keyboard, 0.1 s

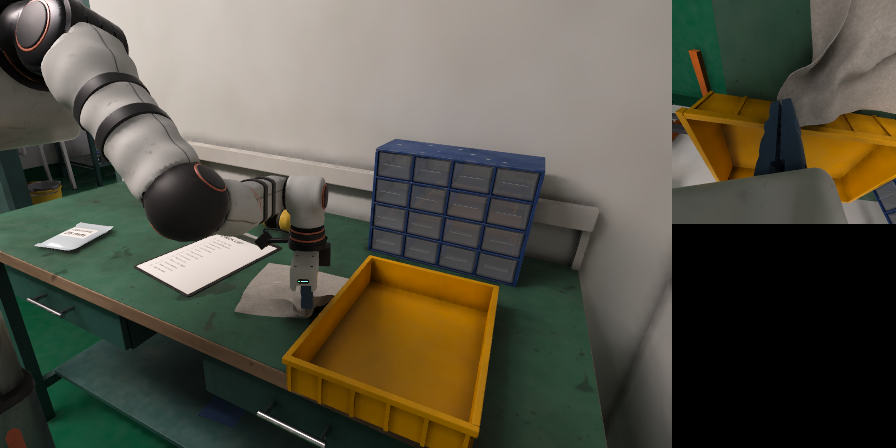R -40 428 627, 1 100 -6, 0 6 100, 2. Camera 1329, 1 39 92, 100 -4 0

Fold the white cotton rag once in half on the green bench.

> a3 f11 s8 i1 x1
